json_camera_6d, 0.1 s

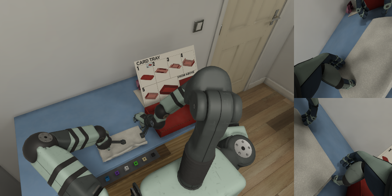R -46 146 1085, -15 55 82, -62 -70 36, 40, tips 13 13 105, 18 66 106, 3 66 105, -11 66 103. L -205 235 1017, -1 69 72, 32 68 -66, 52, tips 12 -7 105, 18 -72 106, 3 -71 105, -11 -72 102. Base. Camera 911, 0 -71 -71
{"right": {"position": [-0.046, 0.146, 1.085], "rotation": [-0.771, 0.451, -0.450, -0.618, -0.701, 0.356], "gripper": 0.040, "thumb": [0.013, 0.013, 0.105], "index": [0.018, 0.066, 0.106], "middle": [0.003, 0.066, 0.105], "ring": [-0.011, 0.066, 0.103]}, "left": {"position": [-0.205, 0.235, 1.017], "rotation": [0.947, -0.223, 0.230, 0.320, 0.684, -0.656], "gripper": 0.052, "thumb": [0.012, -0.007, 0.105], "index": [0.018, -0.072, 0.106], "middle": [0.003, -0.071, 0.105], "ring": [-0.011, -0.072, 0.102]}, "base": [0.000, 0.000, 0.000]}

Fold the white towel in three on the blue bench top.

{"right": {"position": [-0.047, 0.153, 1.094], "rotation": [-0.771, 0.450, -0.451, -0.618, -0.701, 0.356], "gripper": 0.040, "thumb": [0.013, 0.014, 0.104], "index": [0.018, 0.065, 0.106], "middle": [0.003, 0.066, 0.105], "ring": [-0.011, 0.066, 0.103]}, "left": {"position": [-0.205, 0.242, 1.023], "rotation": [0.948, -0.223, 0.229, 0.320, 0.684, -0.655], "gripper": 0.052, "thumb": [0.012, -0.007, 0.105], "index": [0.018, -0.072, 0.106], "middle": [0.003, -0.071, 0.105], "ring": [-0.010, -0.073, 0.102]}, "base": [0.000, 0.000, 0.000]}
